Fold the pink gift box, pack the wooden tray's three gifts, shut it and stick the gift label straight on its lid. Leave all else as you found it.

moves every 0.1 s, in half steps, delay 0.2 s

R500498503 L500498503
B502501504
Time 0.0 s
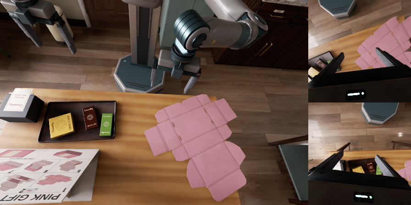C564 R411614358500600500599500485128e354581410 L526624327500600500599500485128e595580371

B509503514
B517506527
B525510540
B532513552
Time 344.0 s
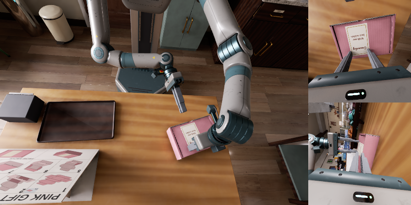C564 R548647310533521408493598520009e444645389 L562653273501600497594500533060e586593357

hold
hold
hold
L497500511500500500460
L496502518500500500460
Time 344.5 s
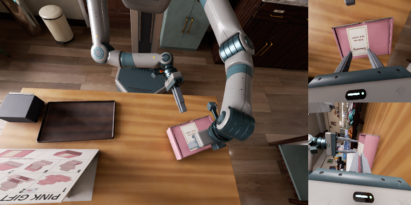C564 R548647310533521408493598520009e444645389 L561651275501600497594500533060e588592357

L496502524500500500460
L494502523500500500480
L494502517
L496504510
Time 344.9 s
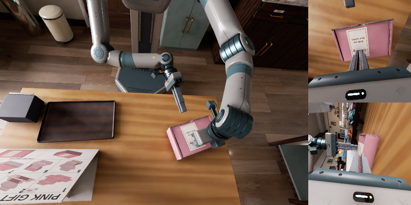C564 R548647310533521408493598520009e444645389 L561652277501600497594500533000e590594359

L496506504
L497508503
L497508503
L499506504
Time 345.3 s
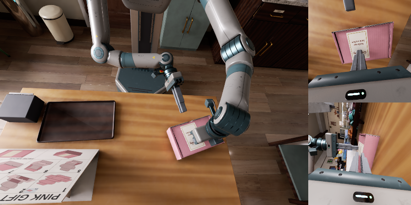C564 R548647310533521408493598520009e444645389 L560653278501600497594500533000e592595359

L500506503
hold
L500506503
hold
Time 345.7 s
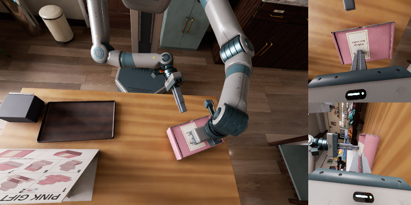C564 R548647310533521408493598520009e444645389 L560654278501600497594500533000e591596359

hold
L500504503500500500540
L500504503500500500540
L500504503500500500540
L501504504500500500530
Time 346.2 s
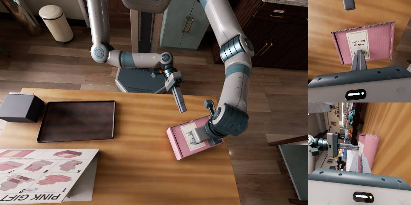C564 R548647310533521408493598520009e444645389 L560654278501600497594500533000e591596359

hold
hold
hold
hold
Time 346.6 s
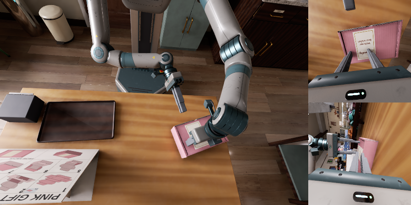C564 R548647310533521408493598520009e444645389 L560654278501600497594500533060e591596359

L500502503
hold
hold
hold
L500504503
hold
hold
L501502504
hold
hold
L500504503
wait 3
L500492503
L501488504
L500482508
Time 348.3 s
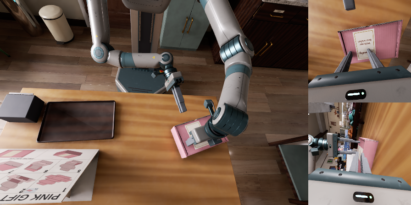C564 R548647310533521408493598520009e444645389 L560654278501600497594500533060e591596359

L497480514
L494484514
hold
hold
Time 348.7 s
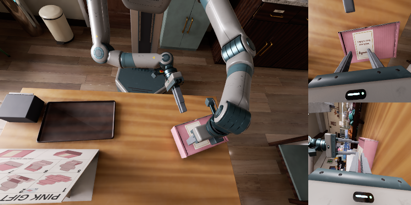C564 R548647310533521408493598520009e444645389 L561652280501600496594501533060e593595360

hold
L496498510500500500460
L493498518500500497460
L490500524500500497460
L492502525501500499479
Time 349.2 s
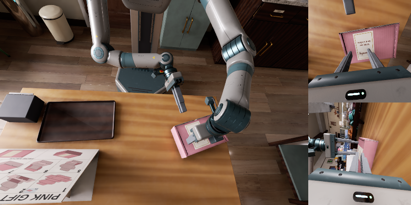C564 R548647310533521408493598520009e444645389 L560651280501600497594501533052e593596360

L493504518500500500500
L494506511
L496506504
L497508503
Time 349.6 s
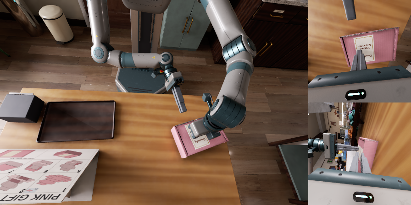C564 R548647310533521408493598520009e444645389 L559652284502600497594500533000e596597361

L497506503
L497506503
L497504503
L499504501
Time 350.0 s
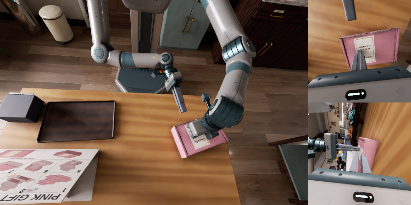C564 R548647310533521408493598520009e444645389 L559654284501600497594500533000e596598362

hold
hold
hold
L499504501500500500540
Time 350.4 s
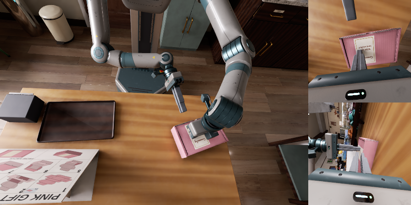C564 R548647310533521408493598520009e444645389 L559654284501600496594500533000e595599362

L499504501500500500540
L500504503500500500540
L499502504500500500527
L501504504
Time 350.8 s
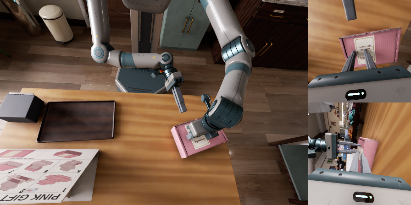C564 R548647310533521408493598520009e444645389 L558654284501600496594500533042e595599362

hold
L501504504
hold
hold
hold
L501502504
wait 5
L501504504
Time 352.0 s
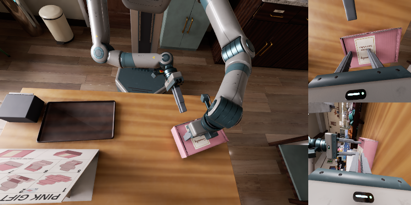C564 R548647310533521408493598520009e444645389 L558654284501600497594500533060e595599362

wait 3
L499492501
L501486501
L508480500
L514478500
L513482501
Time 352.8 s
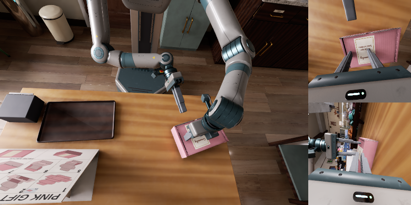C564 R548647310533521408493598520009e444645389 L559653284501600497594500533060e595598362

L507490501
hold
hold
hold
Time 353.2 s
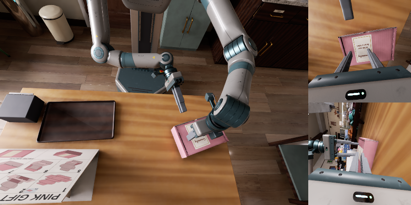C564 R548647310533521408493598520009e444645389 L561651284501600497594500533060e597597362

L521498501499498499460
L542498500499496499460
L559500500500496500460
L561500501500498500470
L544502501
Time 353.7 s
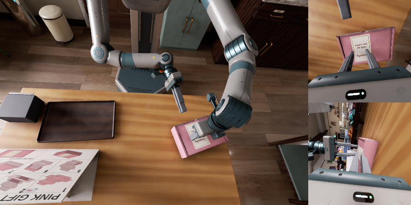C564 R548647310533521408493598520009e444645389 L564651283501600496594500534030e598597362

L521504501
L506506503
L500506503
L497508503
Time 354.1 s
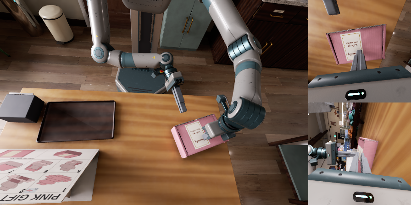C564 R548647310533521408493598520009e444645389 L572652283501600497594500535000e602597364

L497508503
L497508503
L497506503
hold
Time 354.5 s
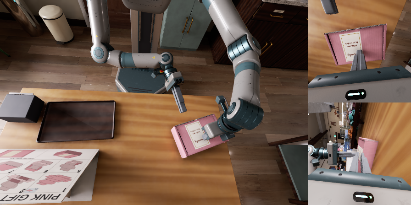C564 R548647310533521408493598520009e444645389 L572654283501600497594500535000e602598364

hold
L500494503
L499486504
L497482511
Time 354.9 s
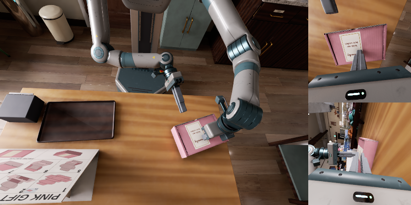C564 R548647310533521408493598520009e444645389 L572654283501600496594500535000e602598364

L492482520
L487490530
L486498534
L490504527
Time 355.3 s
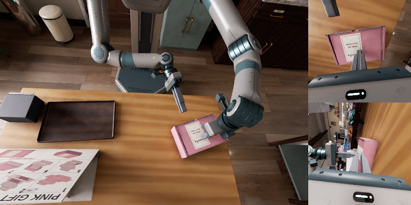C564 R548647310533521408493598520009e444645389 L572652285502600496594500535000e603598365

L493508516
L496510507
L497510503
L497508503
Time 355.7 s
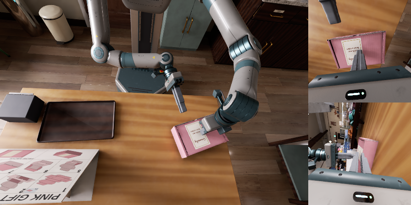C564 R548647310533521408493598520009e444645389 L570653289502600496594500535000e605600367

L497506503
hold
hold
L497496503
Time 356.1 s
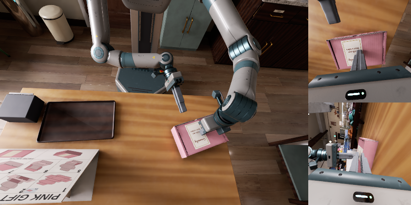C564 R548647310533521408493598520009e444645389 L570654289501600496594500535000e605600367

L499486504
L494482511
L493482518e508492503
L489490531
L489496534
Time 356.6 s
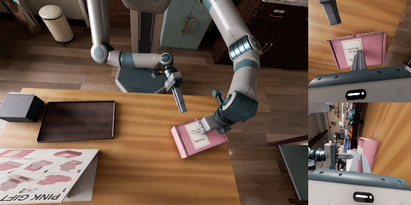C564 R548647310533521408493598520009e444645389 L570653289501600496594500535000e605600367

L490504527
L493508516
L496512507
L499510504
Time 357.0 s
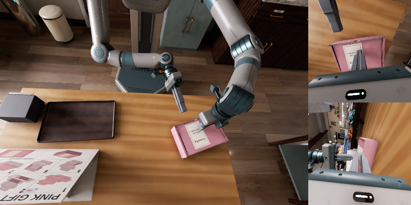C564 R548647310533521408493598520009e444645389 L568652294502600496594500535000e609600369

L500508503
L499506501
hold
hold
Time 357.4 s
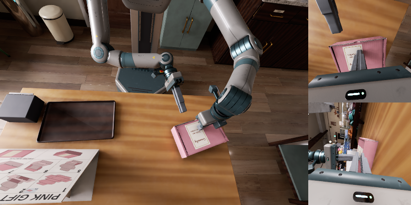C564 R548647310533521408493598520009e444645389 L568654294501600496594500535000e609601369

hold
L500494503
L497484503
L490480499
L479480496
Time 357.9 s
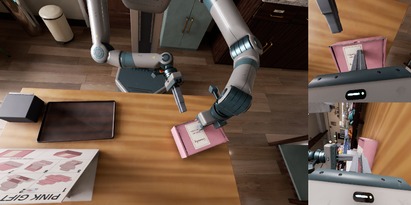C564 R548647310533521408493598520009e444645389 L568654294501600497594500535000e608601369

L466490492
L462498490
L472506492
L484508496
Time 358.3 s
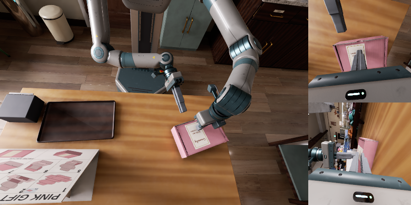C564 R548647310533521408493598520009e444645389 L565652293501600497594500535000e607600368

L494510500
L497510503
L497508503
L499506501
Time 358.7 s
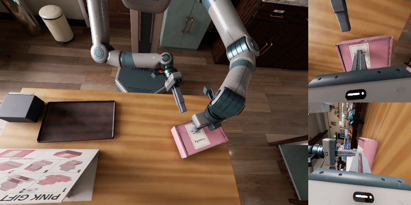C564 R548647310533521408493598520009e444645389 L562654292501600497594500535000e604601366

hold
hold
L499494501
L497486500
L490480499
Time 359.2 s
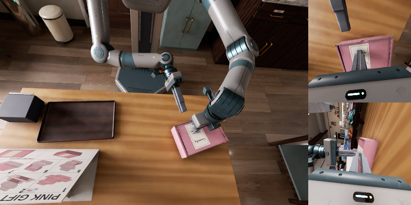C564 R548647310533521408493598520009e444645389 L562654292501600496594500535000e603602367

L477480497
L466488494
L462498490
L470506493
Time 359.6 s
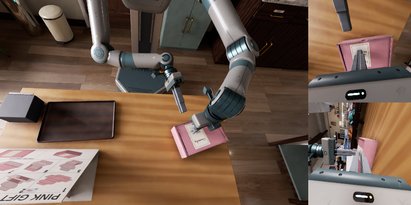C564 R548647310533521408493598520009e444645389 L561652291501600497594500535000e602601366

L484510496
L494510500
L499510501
L500508503
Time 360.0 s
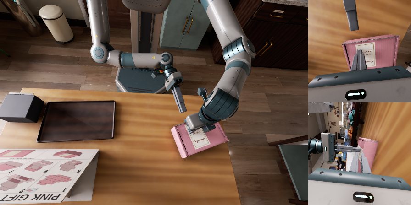C564 R548647310533521408493598520009e444645389 L556653290501600497594500535000e598601364

L497506503
L497506503
hold
hold
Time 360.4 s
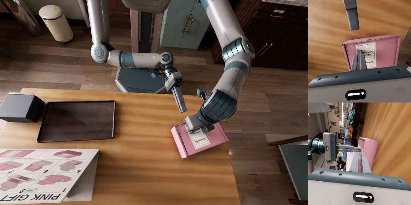C564 R548647310533521408493598520009e444645389 L556654290501600496594500535000e598602364

L497496503
L499488504
L496484510
L493482518
L489488528
